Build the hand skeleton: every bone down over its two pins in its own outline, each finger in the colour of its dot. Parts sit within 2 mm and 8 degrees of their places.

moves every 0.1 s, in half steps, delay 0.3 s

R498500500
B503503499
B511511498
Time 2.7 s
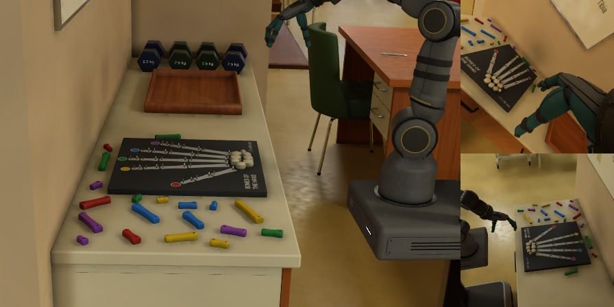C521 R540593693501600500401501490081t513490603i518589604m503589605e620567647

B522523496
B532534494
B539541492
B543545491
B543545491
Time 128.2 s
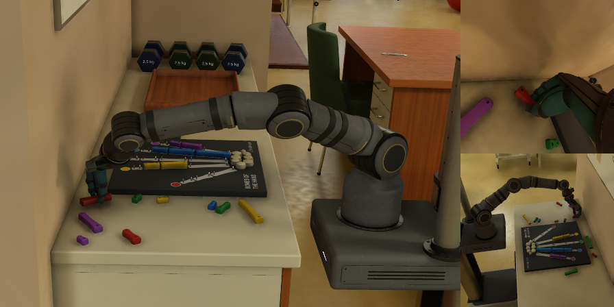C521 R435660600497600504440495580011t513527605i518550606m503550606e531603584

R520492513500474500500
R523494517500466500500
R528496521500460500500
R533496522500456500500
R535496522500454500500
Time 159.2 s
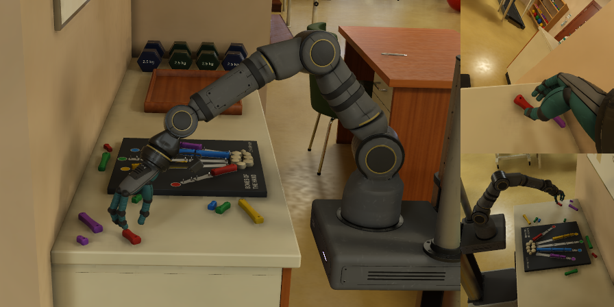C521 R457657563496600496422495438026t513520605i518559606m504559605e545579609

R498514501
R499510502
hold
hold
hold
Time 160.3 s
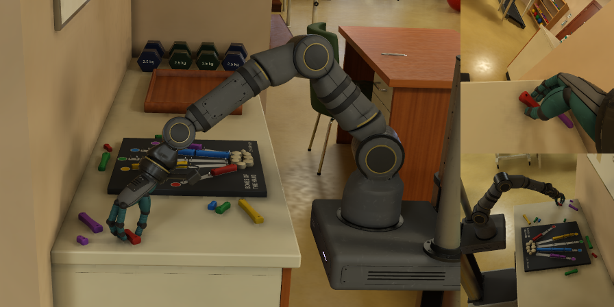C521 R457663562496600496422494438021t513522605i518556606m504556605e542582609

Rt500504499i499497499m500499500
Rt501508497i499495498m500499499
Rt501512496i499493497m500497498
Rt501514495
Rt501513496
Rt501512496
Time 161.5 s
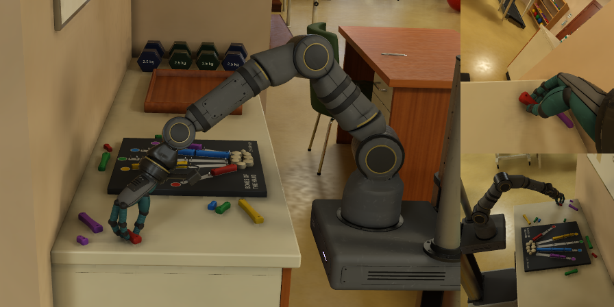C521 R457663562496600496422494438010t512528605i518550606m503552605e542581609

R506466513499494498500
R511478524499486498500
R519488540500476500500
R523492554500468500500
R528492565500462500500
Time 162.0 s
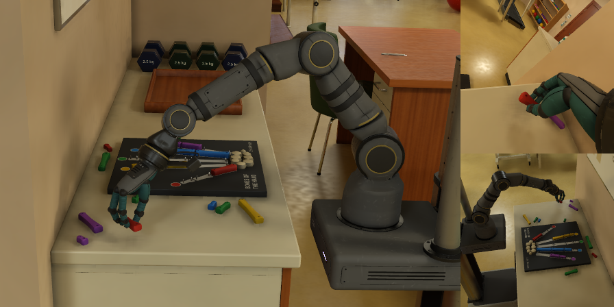C521 R457656563496600496422495438010t512528605i518550605m503552605e545579609

R531494570500456500500
R534494572500454500500
R534494572500454500500
R532492572499454498500
R532492574499454498500
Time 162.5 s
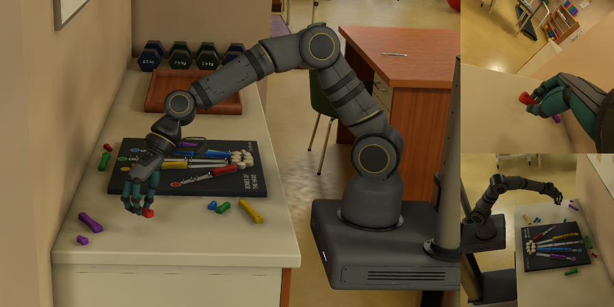C521 R462654573497600496438495422010t512528605i518550605m503552605e547579620

R533494576499454498500
R533496576499454498500
R531498577499454498500
R531498577499454498500
R533500576500454500500
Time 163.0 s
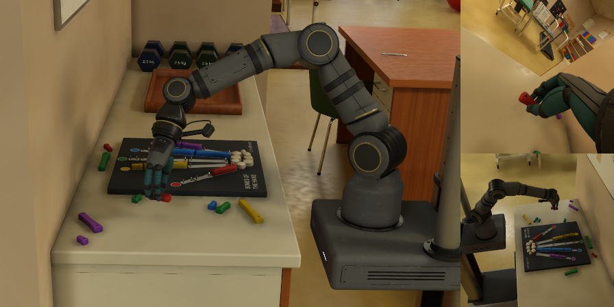C521 R468652588498600495467495406010t512528605i518550605m503552605e549580629

R535500576500454500500
R535500576500454500500
R535500576501454498500
R532500574501454498500
R533500576501454498500
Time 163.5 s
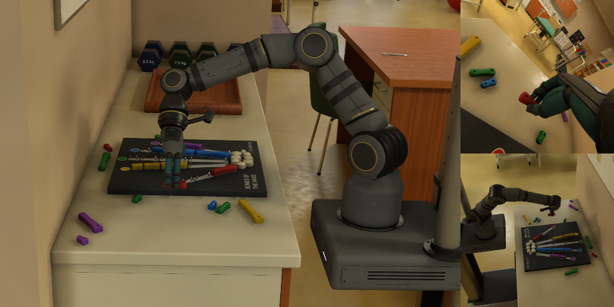C521 R475652604499600494500494400010t512528605i518550605m503552605e548584636

R532502574500454500500
R532502574500456500500
R531502570502458499500
R528500567501460498500
R525502553501466498500
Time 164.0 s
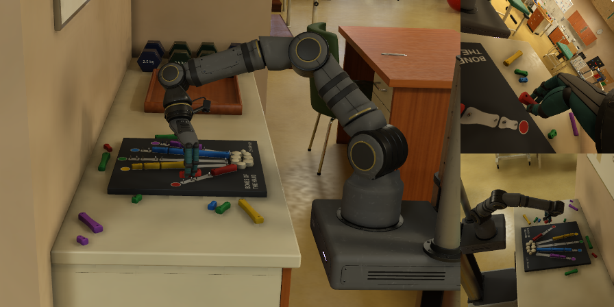C521 R482652619502600494533494406010t512528605i518550605m503552605e546588641

R519504540499474498500
R511508524502484499500
R505514511
R501516502t502512497i499493498m500496498
R500516500
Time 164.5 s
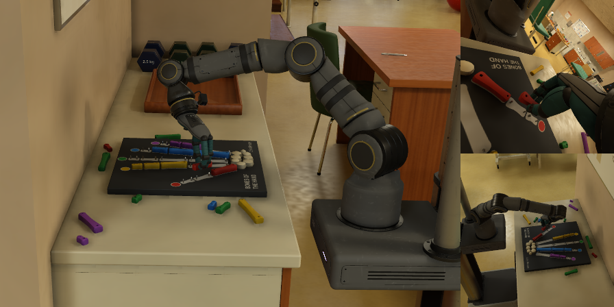C521 R487652631503600495555494417010t512528605i518550605m503552605e545591644

R500512500
R500510500
hold
hold
hold
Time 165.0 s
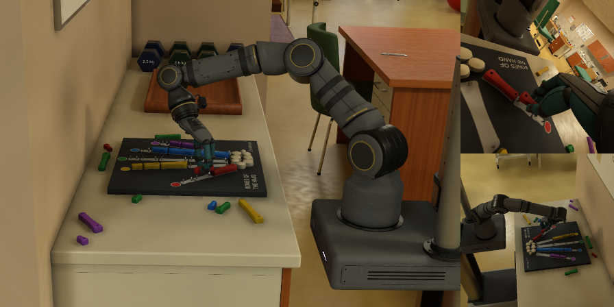C521 R488655633503600496559495420010t513528605i518550606m503551605e545592645

hold
hold
hold
R499500498
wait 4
R499500502
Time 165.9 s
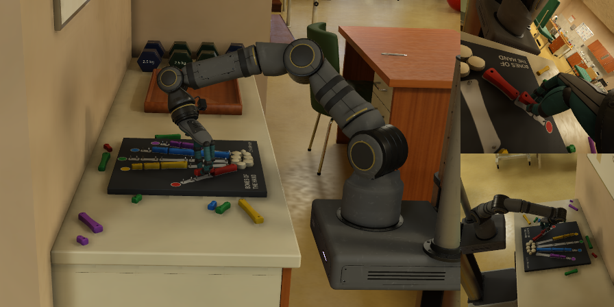C521 R488656633503600496559495420010t513528605i518550606m503551605e545592645

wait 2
R498502501
hold
R500504500
R500504500t500511496
R500506500
R500506500
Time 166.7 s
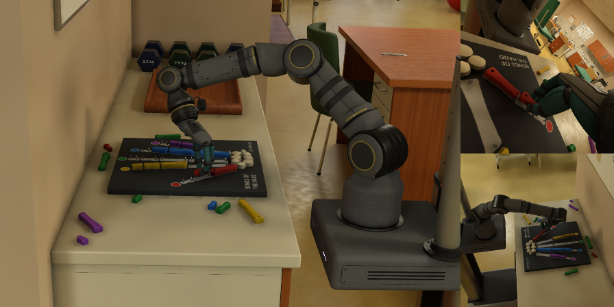C521 R488656633503600496559495420010t513528605i518550606m503551605e544593645

R500506500
R500504500
hold
hold
R500500500
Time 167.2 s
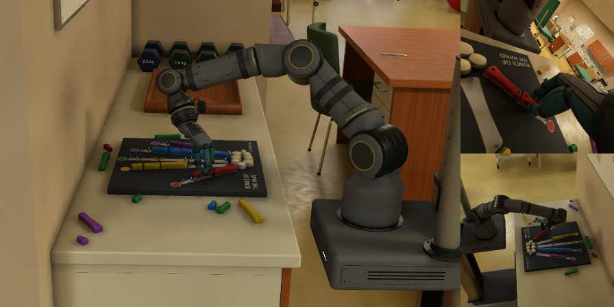C521 R488658633503600496559495420010t512528605i518550606m503551605e544593645

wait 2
R500502500
R500506500
R500508500
R500508500
R500506500
hold
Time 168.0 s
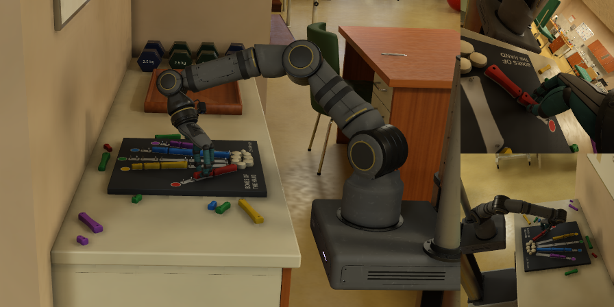C521 R488658633503600496559495420010t512528605i518550606m503551605e544593645

hold
R500502500t501509498i500494498m500497499
Rt500503500i500498500m500499500
R498500501t500499500i500501500m500501500
R498498501t500499500i500501500
R498494501t500498500i500502500m500502500
R501486502t500497500i500502500m500503500
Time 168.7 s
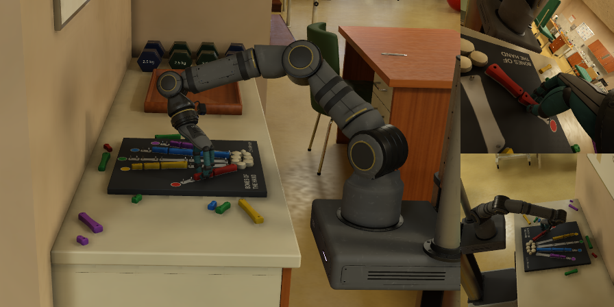C521 R488659633503600496559495420011t512527605i518550606m503552605e544593645

R500474500t500494500i500507500m500506500
R500466500
R498472499i500505499m500502500
Rt501499499
hold
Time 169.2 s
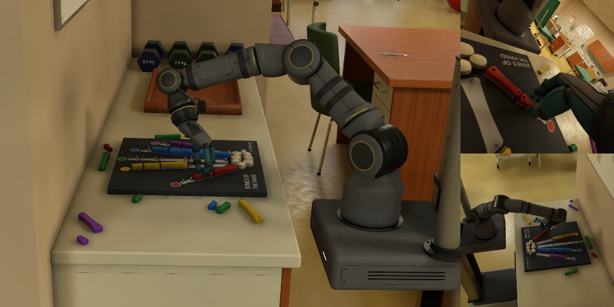C521 R488656634503600496559495420021t512523605i518555606m503557605e544593645

hold
hold
R492496494500508500500t500498500i500501500m500502500
R483492484500516500500
R471490468500526500500
R462490458500532500500
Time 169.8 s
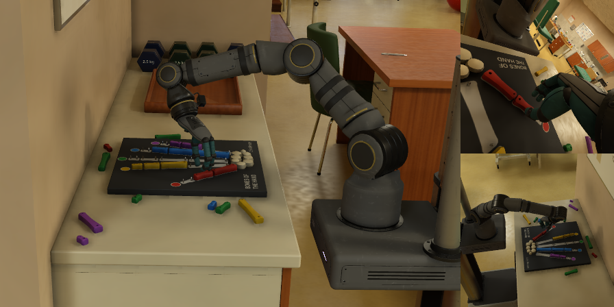C521 R488654633503600496559495420025t513521604i518558605m503558605e544592645

R454490450500538500500
R449490447498542501500
R446490446498546501500
R446492446498546501500
R446492446500546500500
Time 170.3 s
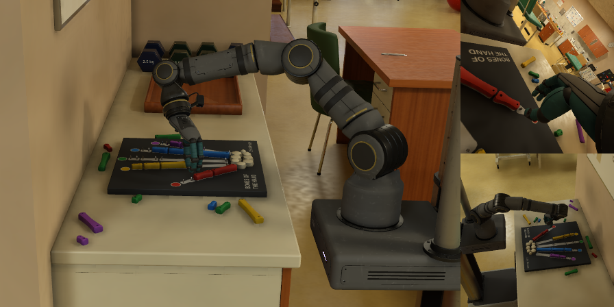C521 R481652626503600496542495409028t513519604i518559605m503559605e543592643

R448494446500546500500
R446496444501546502500
R448498444501546502500
R446500444501546502500
R447500442498546501500
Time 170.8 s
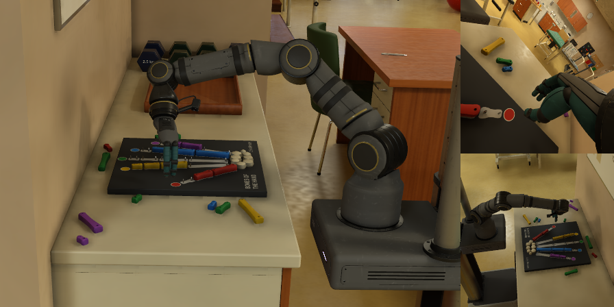C521 R470650615502600495510495401028t513519604i518559605m503559605e541592640

R445502442498546501500
R447502442498544501500
R446506444501544502500
R446506444501546502500
R446508444501546502500
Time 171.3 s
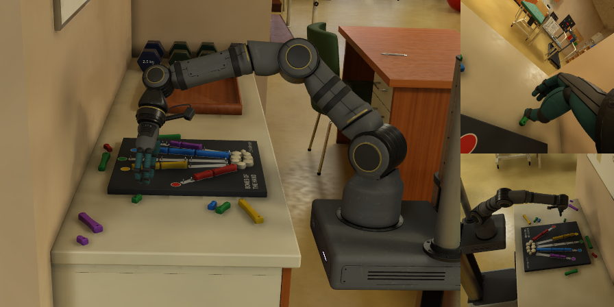C521 R460650604500600494480494402028t513519604i518559605m503559605e540590635

R446508444501546502500
R447508442501546502500
R450508443501546502500
R451512447501544502500
R452514453501540502500
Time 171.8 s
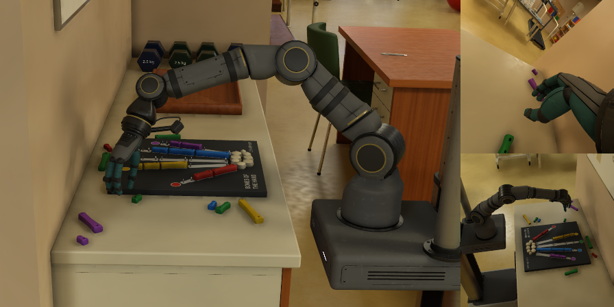C521 R448652591498600495447495415028t513519604i518559605m503559605e537590628

R459516461500534500500
R467512470500526500500
R481508482500516500500
hold
R498500499501502502500
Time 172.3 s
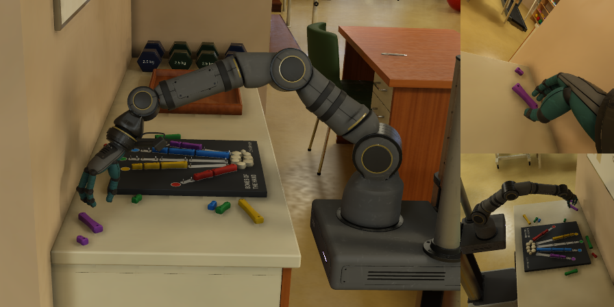C521 R439654581497600496426495433028t513519604i518559605m503559605e533591617

hold
hold
R493504498
R486510493501502502500t500504500i499498500m500499500
R481516491t500501500i500499500
R483520492t500504500i500498500
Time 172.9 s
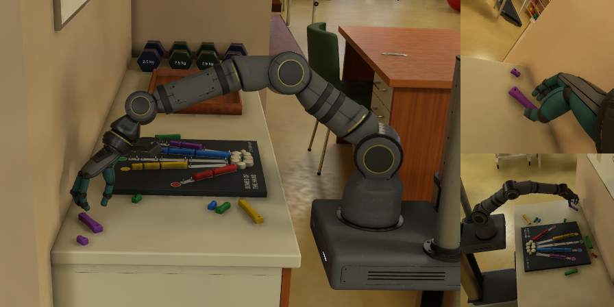C521 R436655579496600496421494438028t513519604i518559605m503559605e532592614

R491522496t500499500i500500501
R496526499i500501500
R498522501i500501500
R500520500
R500514500
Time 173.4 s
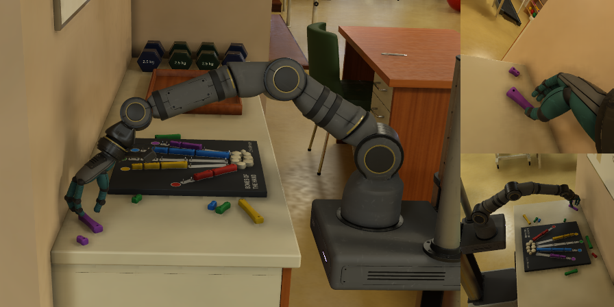C521 R433659577495600496421494439024t513522604i518558605m503559605e530595613

R500510500
R501506502
hold
hold
hold
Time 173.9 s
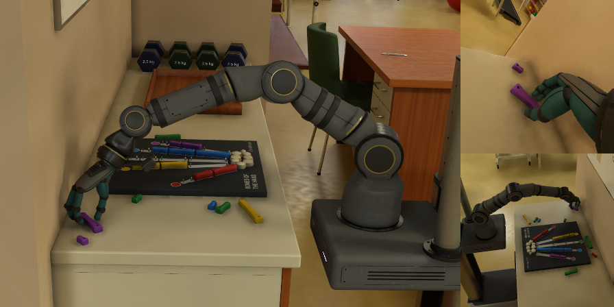C521 R433663577495600496421494439026t513520604i518559605m503559605e529597613

Rt500501501i500497500m500497500
Rt500504500i500495500m500495500
Ri500495500
Rt500505500i500495500m500495500
Rt500504500i500495500m500495500
Rt500504500i500495500m500495500
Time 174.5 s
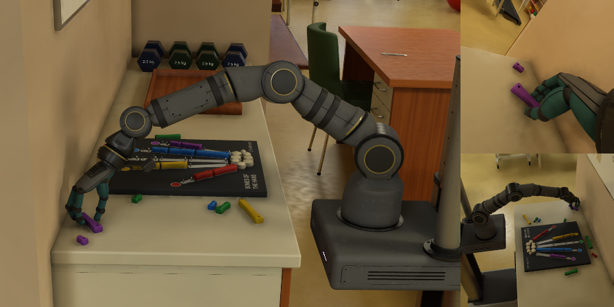C521 R433663577495600496421494439021t513522604i518555605m503555605e529597613

Rt500504500i500495500m500495500
Rt500501500i500499500m500499500
Rt500505499i500497499m500499499
Rt501510497i499495498m500498498
Rt501511497i499494498
Rt501511497i499493498m501496499
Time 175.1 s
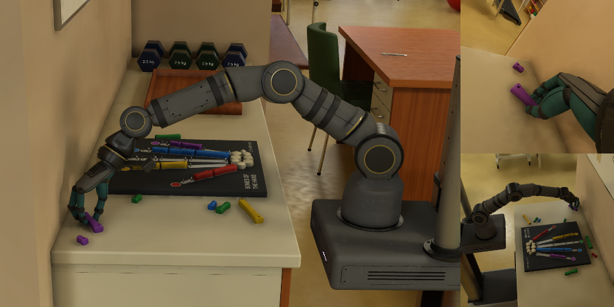C521 R433663577495600496421494439013t513525605i518550606m503550606e529597613

hold
hold
hold
hold
R498494501
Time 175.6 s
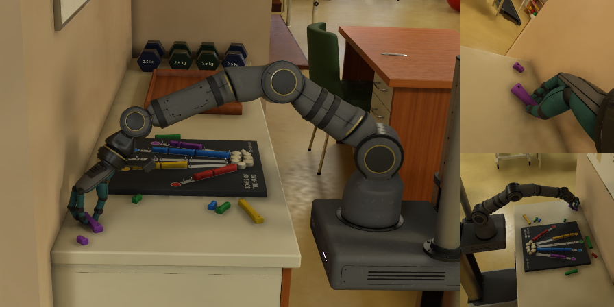C521 R433663577495600496421494439011t513526604i517549606m503550605e529597613

R500488500
R502476501
R509468502
R516460504
R520458505
R524466520499498498500
R527478538499494498500
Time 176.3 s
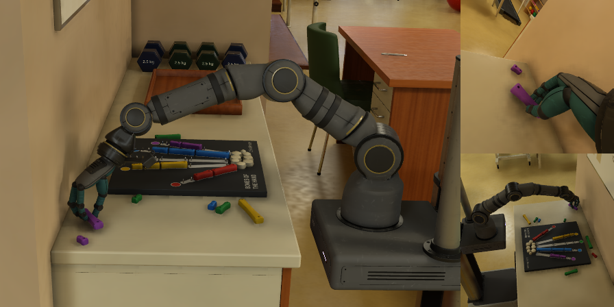C521 R434660577495600496421494439011t513526605i517549606m504550606e530595613

R536490565499488498500
R547492583500484500500
R557494598500480500500
R561494606500478500500
R565494611500478500500
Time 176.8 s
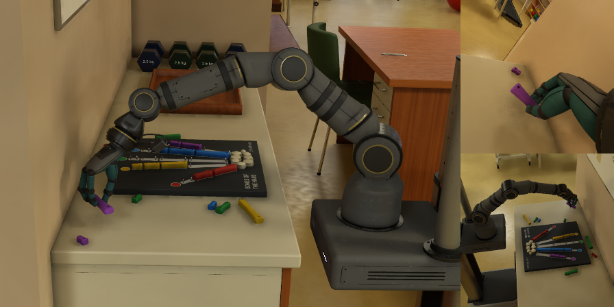C521 R439654582496600496423494437011t513526605i517549606m504550606e534590617

R565492613500478500500
R566494617500478500500
R566496617499478498500
R566496617499478498500
R567494612499478498500
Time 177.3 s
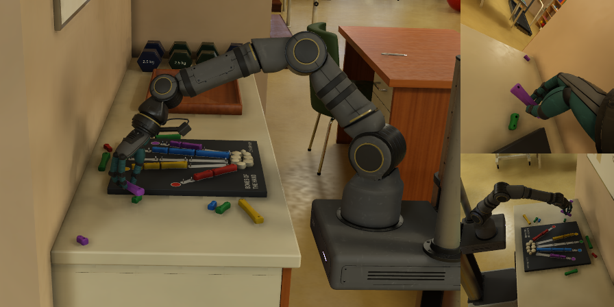C521 R450653602495600496432494427011t513526605i517549606m504550606e544584631

R568494614499476498500
R566496615500476500500
R564500615500476500500
R564502615502478499500
R564502615501478498500
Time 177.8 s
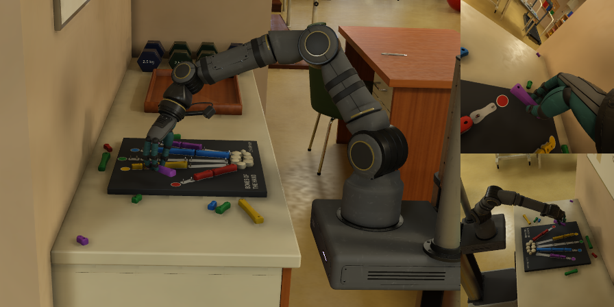C521 R463652625496600495444494418011t513526605i517549606m504550606e553583640

R564504615499478498500
R565504617499478498500
R566504615500478500500
R564502607500478500500
R559502598500480500500
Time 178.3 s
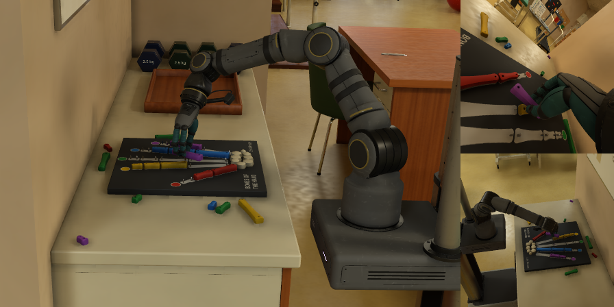C521 R478652652497600495460494409011t513526605i517549606m504550606e557586649

R550502580499484498500
R539504562501488498500
R524506537
R513512517
R503514503
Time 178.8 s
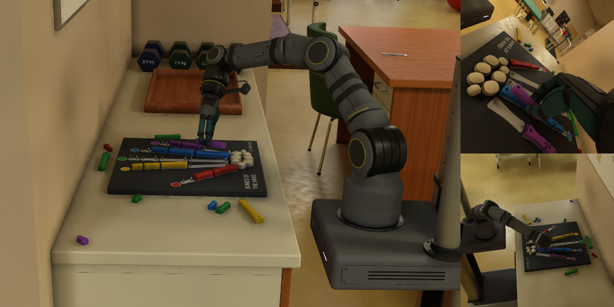C521 R491653674497600494474493404011t513526605i517549606m504550606e559593657

R499514498
R498512499
R498510499
hold
hold
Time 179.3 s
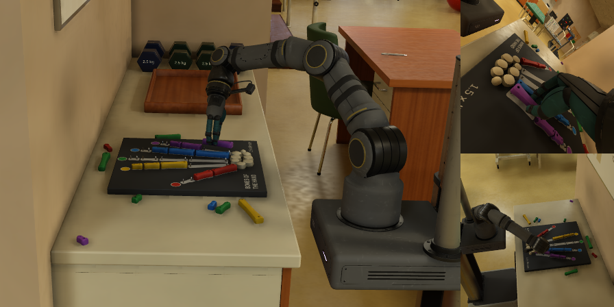C521 R494655678498600494477494403011t513526605i517549606m504550606e559595659

hold
hold
R499498498
R499500496501502502500
hold
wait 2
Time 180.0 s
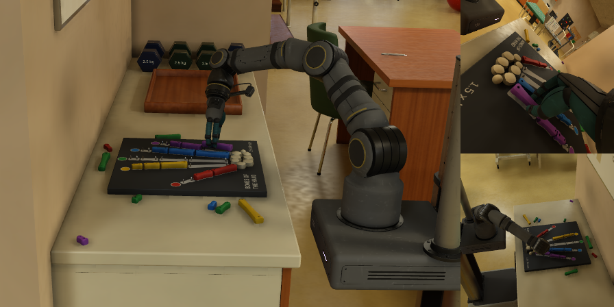C521 R494656678498600494477494403011t513526605i517549606m504550606e558596659

R499500498
hold
R499502498
hold
R500504500
R498504501
R498506501
hold
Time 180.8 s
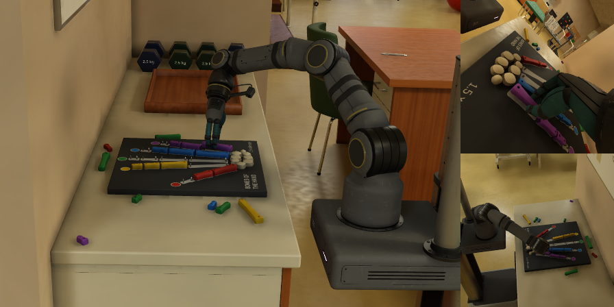C521 R494657678497600494476494403011t513526605i517549606m504550606e559595659

R499504498
hold
hold
hold
R499502498
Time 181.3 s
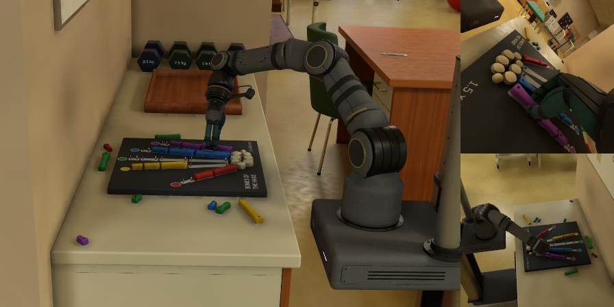C521 R494658678497600494476494403011t513526605i517549606m504550606e559595659

R499504498
R499508498
R499508498
hold
hold
hold
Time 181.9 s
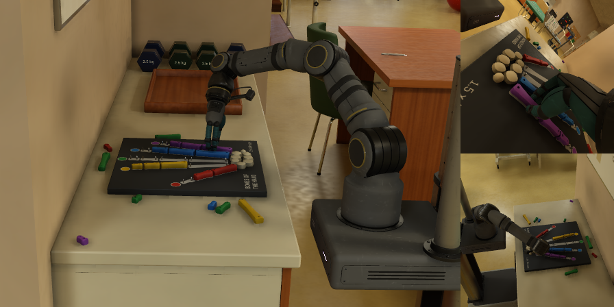C521 R494659678497600494476494403011t513526605i517549606m504549606e559595659

R500500500t501505499i500497499m500498499
R500498500t501500500i500499500m500499500
Rt500499500i500501500m500501500
R498496501t500498500i500502500m500502500
R498490501t500498500i500503500m500503500
R498484501t500498500i500503500m500503500
R498472501i500505500m500504500
R498464501t500501500i500503500
R498470499
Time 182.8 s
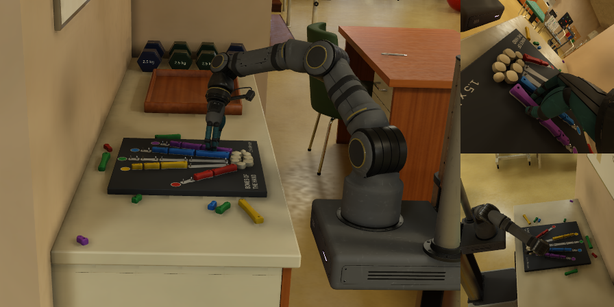C521 R494658678497600494476494403016t512523605i517551606m504551606e559596659

hold
hold
R500498500
hold
R499498498t500499500i500501500m500501500
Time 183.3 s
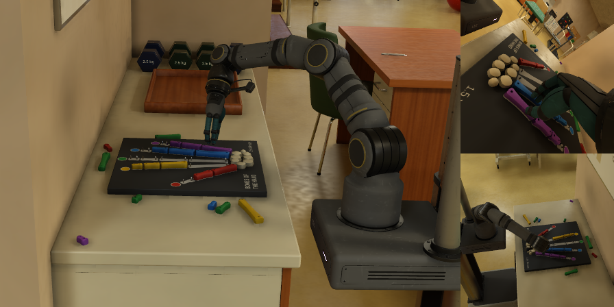C521 R494653678497600495476494403019t513523605i517555606m504555606e559594658

R491498484499502498500t500495500i500506500m500505500
R482494463499506498500
R469490438500508500500
R460488420500510500500
R452488405500512500500
R447490396500514500500
R448492390500514500500
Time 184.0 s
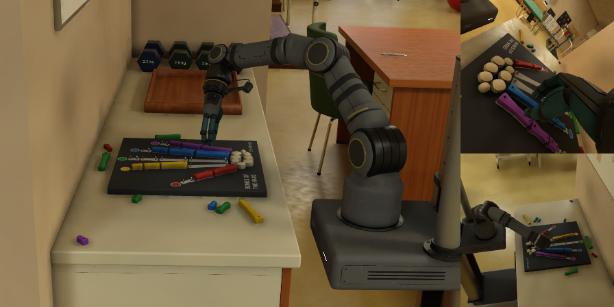C521 R492652675498600494474494404028t512519605i517560606m504559606e559592656

R449494387500514500500
R449494387498514501500
R449496385498514501500
R447496388500514500500
R445498388500514500500
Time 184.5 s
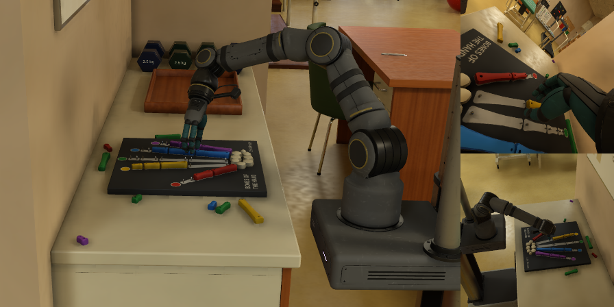C521 R481650652498600495465494407029t512519605i517561606m504560606e558585648

R444498391500514500500
R444500391498514501500
R446498390498514501500
R445498388500514500500
R445500386501514502500
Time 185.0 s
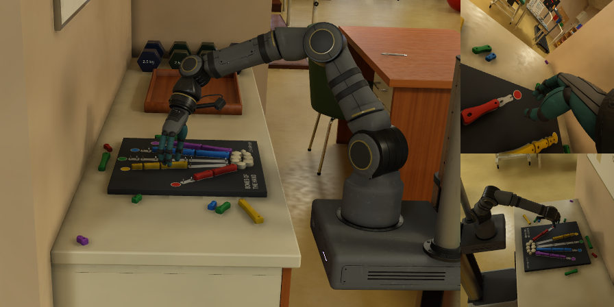C521 R470650628498600495455494411029t512519605i517561606m504560606e555581640

R444502384501514502500
R444504384499514502500
R447504386498514501500
R445508388500514500500
R446510390500514500500
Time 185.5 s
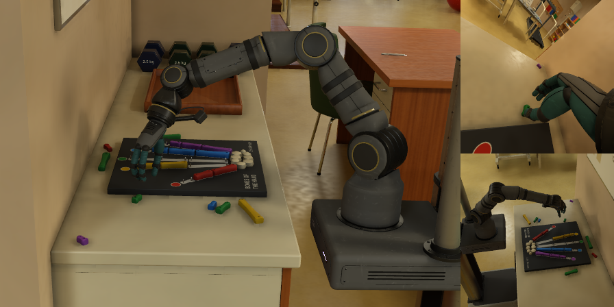C521 R459650605497600495446494416029t512519605i517561606m504560606e548582632

R445512388501514502500
R447512388499514502500
R449512394499514502500
R453514403501512502500
R460514420501510502500
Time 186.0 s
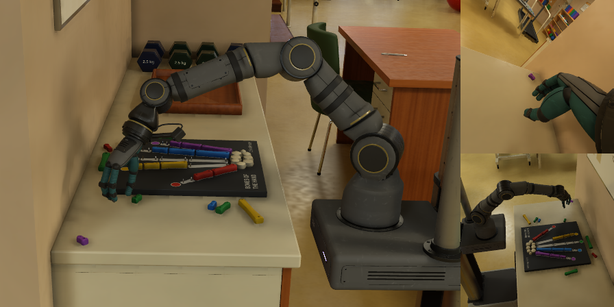C521 R449651583497600495439494421029t512519605i517561606m504560606e538587622

R467512438501508502500
R478508464
R490504484
hold
hold
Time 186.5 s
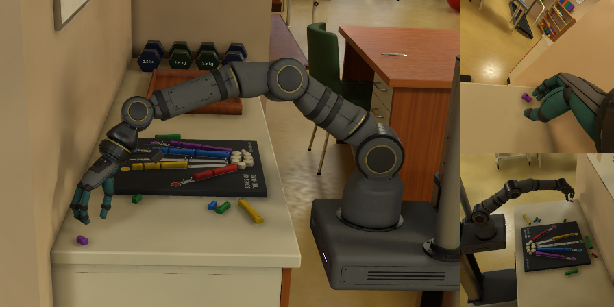C521 R439655561496600495432494427029t512519605i517561606m504560606e530595609

hold
hold
R499498504
hold
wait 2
R493502496500494500500t500502500i500498500m500498500
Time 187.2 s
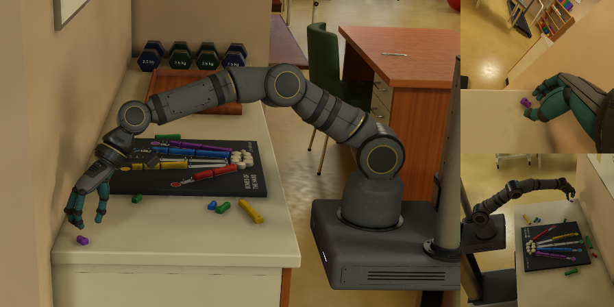C521 R437655559496600495431493428029t512519605i517561606m504560606e529597607

R487508491499490498500
R484516488
R485520490500494500500
R490524492
R495526497
